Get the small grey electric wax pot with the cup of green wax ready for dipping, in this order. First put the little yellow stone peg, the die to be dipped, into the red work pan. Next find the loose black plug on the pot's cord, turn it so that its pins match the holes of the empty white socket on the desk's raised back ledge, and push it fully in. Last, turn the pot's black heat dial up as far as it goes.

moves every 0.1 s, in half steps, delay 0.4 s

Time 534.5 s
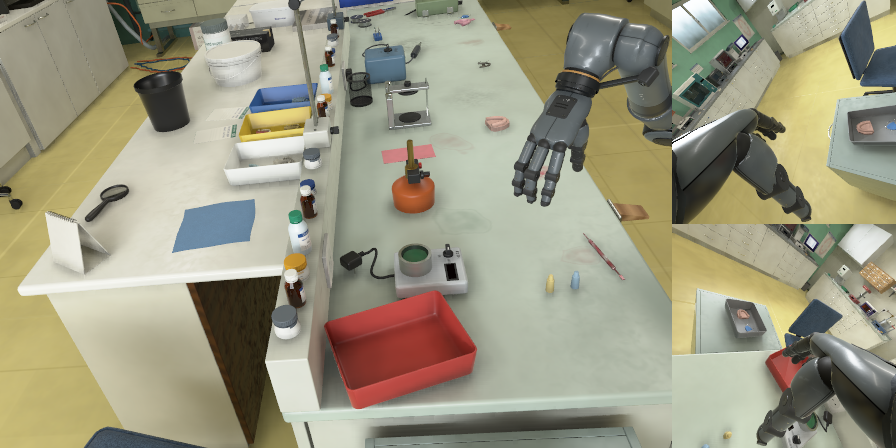C534 R572630446501600500426500433096t517487622i529606624m506607625r482607621e646638502 L607598313501600500574499567096t517513622i529394623m506393625r482393621e707571300

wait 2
Rr501490501
Rr504458495
Rr505437468
Rr504447448
Rr501474453
hold
Rr500500492
Rr500500497
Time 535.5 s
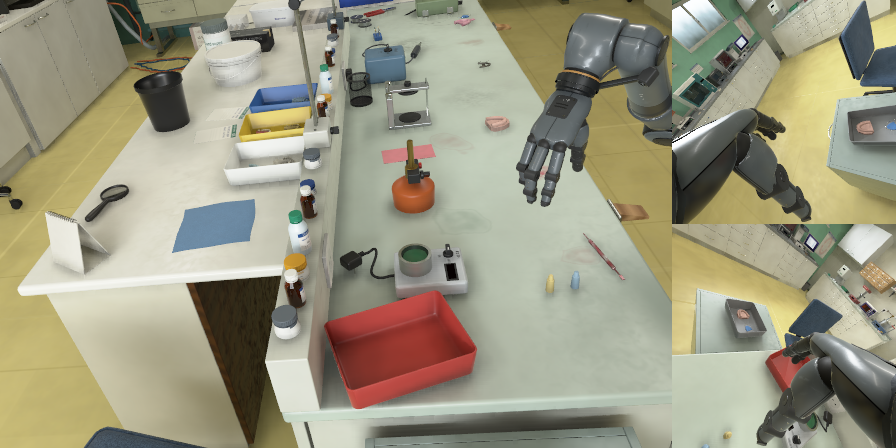C534 R572630446501600500426500433096t517487622i529606624m506607625r486566615e646638502 L607598313501600500574499567096t517513622i529394623m506393625r482393621e707571300

R501512504500498500500t500505501i500496501m500495500
R502530512500496500500t500505502i499495501
R503552520500492500500t500510502i499490501m500490500
R504570527500488500500t500513501i499488500m500488500
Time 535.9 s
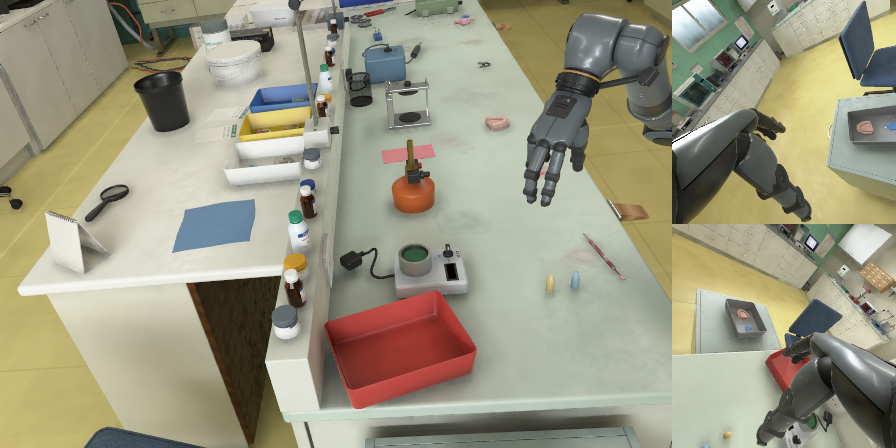C534 R572630446501600500426500433096t517487622i529606624m506607625r487540568e646638502 L607598314501600500574499567096t517513622i529394623m506393625r482393621e707571300

R505582532500488500500i499488500m500488500
R506588533500486500500t500506499i499489500m500488500
R506588533501486502500t500505499i499490500m500488500
R505590535501486502500t500509499i500495500m500495500
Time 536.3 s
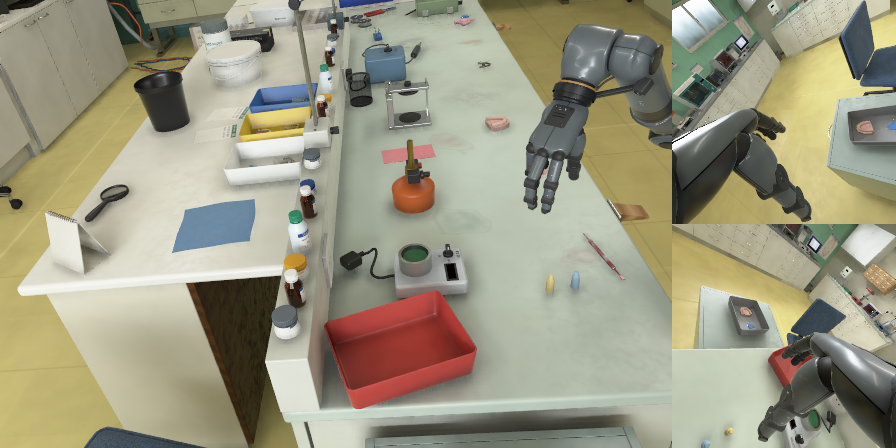C534 R572635448501600500427501431094t517491623i529601625m506603625r487540567e650642502 L607598313501600500574499567096t517513622i529394623m506393625r482393621e707571300

R505586535500486500500t500505500i500496500m500495500
R505580532500488500500t500508500i500496500m500496499r500500499
R504566525500490500500t500501500i500498500m500498500r500501500
R504548517500492500500t500504500i500498500m500498500
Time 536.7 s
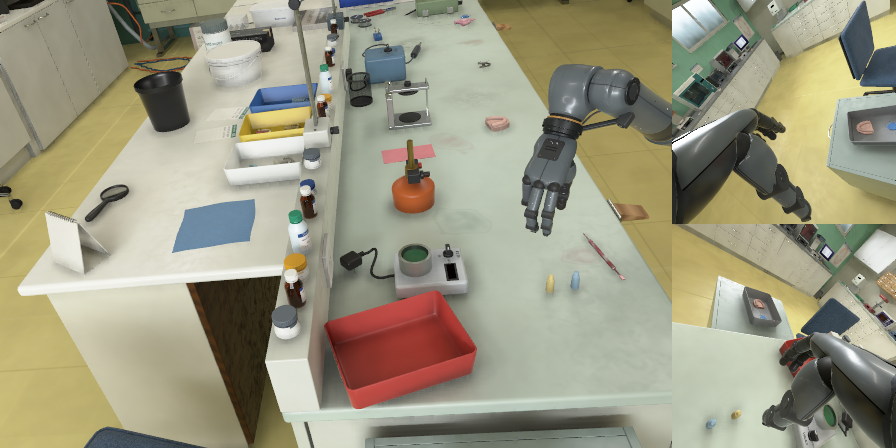C534 R574656456500600500436500423065t517503624i527585625m506586625r487540567e662649501 L607598314501600500575499567096t517513622i529394623m506393625r482393621e707571300

R503528510t500513498i500494499m500494499r500501498
R501510504t500501500i500501500m500501500r500499500
Rr500499500
Rm500504501
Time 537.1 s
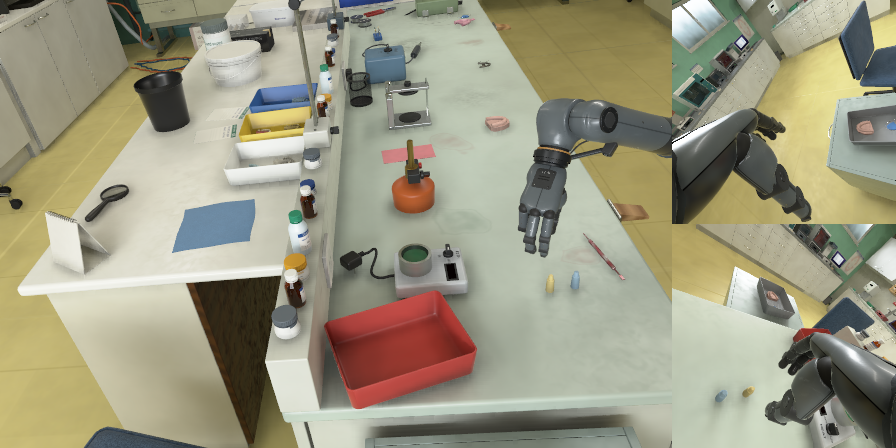C534 R575672462500600500443500418053t517511624i527580625m506581624r487540566e669652499 L607598314501600500575499567096t517513622i529394623m506393625r482393621e707571300

Rt500498500i500501500m500500501
R503508495m500499500
R510524487t500501500
R516538482t500503500i500499500m500499500
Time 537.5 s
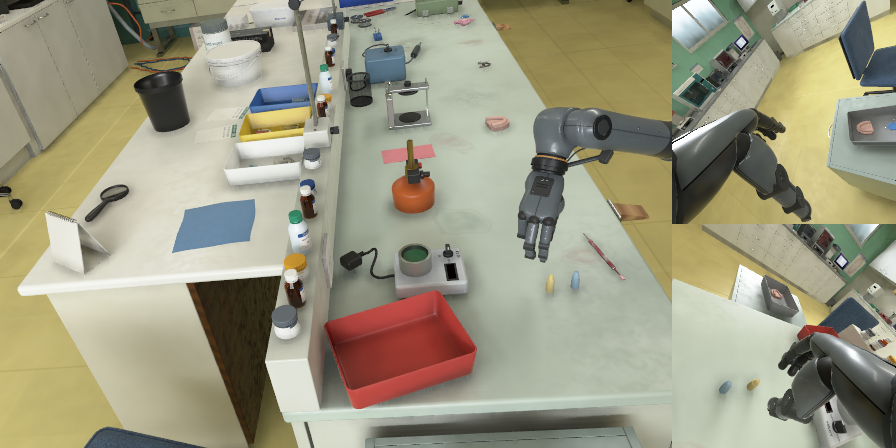C534 R575677464500600500445500417047t517516623i526579625m506580624r487540566e670653499 L607598314501600500574499567096t517513622i529394623m506393625r482393621e707571300

R518546481t500507500i500497500m500497500r500501499
R515546483t500501500i500499500m500499500r500501500
R508544488t500504500i500497500m500497500
R502538496t500501500i500497500m500497500r500500501
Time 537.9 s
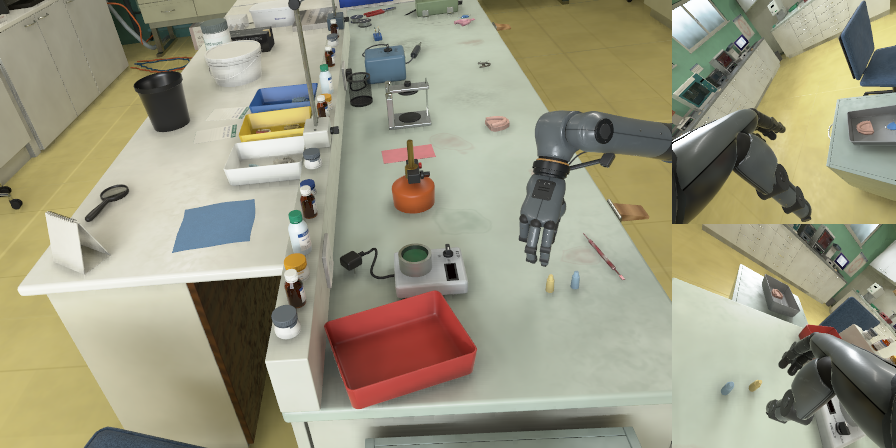C534 R575678463500600500445500417050t517514623i527580625m506580625r487540566e671654498 L607598314501600500574499567096t517513622i529394623m506393625r482393621e707571300

R500534500t500504500i500495500m500495500
R500522500t500504500i500495500m500495500
Ri500495500m500495500
Rt500504500i500495500m500495500
